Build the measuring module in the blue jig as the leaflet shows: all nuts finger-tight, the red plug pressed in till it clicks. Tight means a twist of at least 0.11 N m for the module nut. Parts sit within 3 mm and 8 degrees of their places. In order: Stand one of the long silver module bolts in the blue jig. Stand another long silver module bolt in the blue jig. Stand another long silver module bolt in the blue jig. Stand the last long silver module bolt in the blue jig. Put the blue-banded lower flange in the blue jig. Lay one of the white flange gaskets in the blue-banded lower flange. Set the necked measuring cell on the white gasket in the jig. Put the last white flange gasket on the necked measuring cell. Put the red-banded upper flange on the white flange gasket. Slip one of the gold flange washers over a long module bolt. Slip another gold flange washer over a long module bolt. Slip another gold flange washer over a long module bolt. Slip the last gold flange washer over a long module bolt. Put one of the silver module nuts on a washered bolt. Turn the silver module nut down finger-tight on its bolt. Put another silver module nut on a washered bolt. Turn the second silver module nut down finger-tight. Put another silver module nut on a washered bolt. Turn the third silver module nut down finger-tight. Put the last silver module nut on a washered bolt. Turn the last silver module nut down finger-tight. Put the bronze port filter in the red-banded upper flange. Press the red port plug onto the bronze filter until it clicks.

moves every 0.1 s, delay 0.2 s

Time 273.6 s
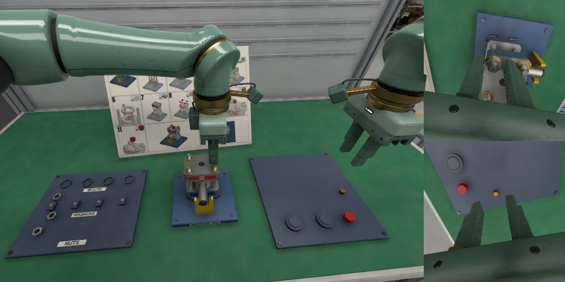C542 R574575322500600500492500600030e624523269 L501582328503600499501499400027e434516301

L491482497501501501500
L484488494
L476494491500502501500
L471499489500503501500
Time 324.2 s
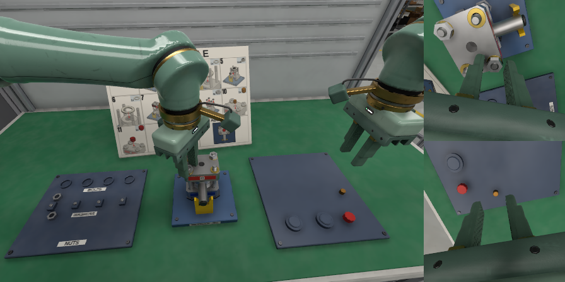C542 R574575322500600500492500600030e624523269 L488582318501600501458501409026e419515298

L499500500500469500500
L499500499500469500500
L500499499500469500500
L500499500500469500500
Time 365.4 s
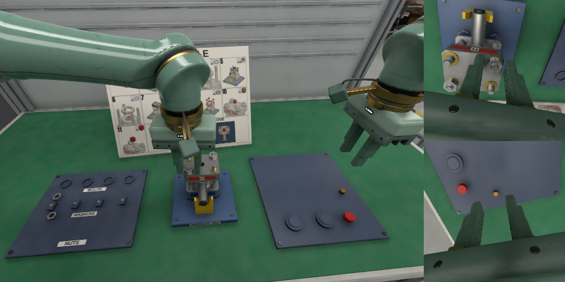C542 R574575322500600500492500600030e624523269 L488582318501600499400501497026e420513298

L499500499500469500500
L500499499500469500500
L501499499500469500500
L500500499500469500500
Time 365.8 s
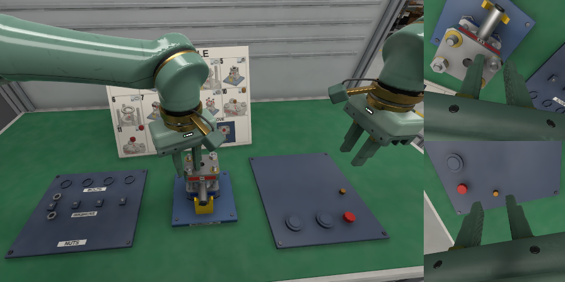C542 R574575322500600500492500600030e624523269 L487582318501600499412500452026e420514298

L500500499500469500500
L500499500500470500500
L500499500500470500500
L500500499500469500500
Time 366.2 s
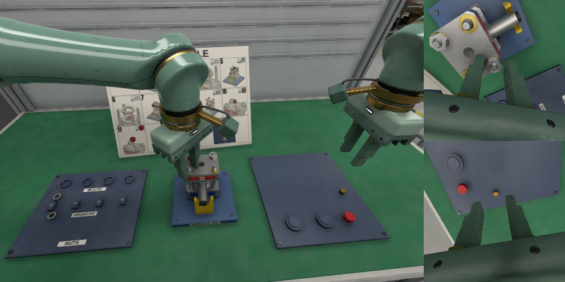C542 R574575322500600500492500600030e624523269 L488582318501600499443500418026e419515298

L500500499500469500500
L500499499500469500500
L499499499500469501500
L499500499500469501500
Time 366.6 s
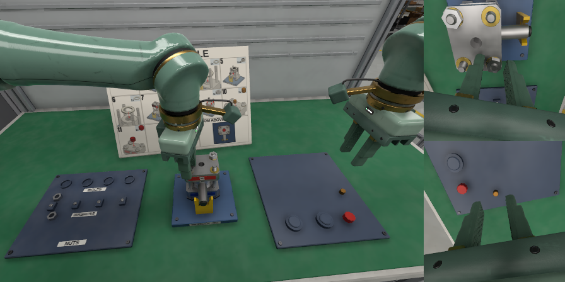C542 R574575322500600500492500600030e624523269 L488582318501600500486500401026e419516298

L500500500500469500500
L500500500500469500500
L500499500500469500500
L500499500501469500500
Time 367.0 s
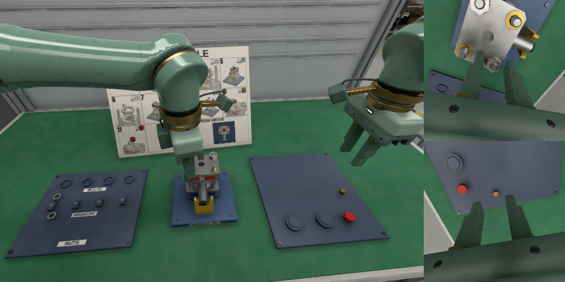C542 R574575322500600500492500600030e624523269 L488582318501600500532500405026e419517299

L500500500501469500500
L500500499500469500500
L500499499500469500500
L500499499500470500500
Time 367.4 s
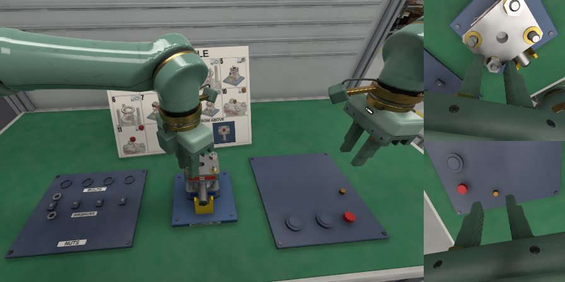C542 R574575322500600500492500600030e624523269 L488583318500600501571500430026e418519299

L500500499500470500500
L500500500500476500500
L500500500500488500500
hold
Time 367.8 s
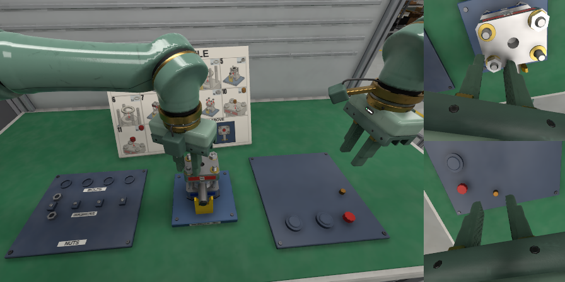C542 R574575322500600500492500600030e624523269 L489582318500600501595500468026e418520299

hold
hold
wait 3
L500499500500500500495
hold
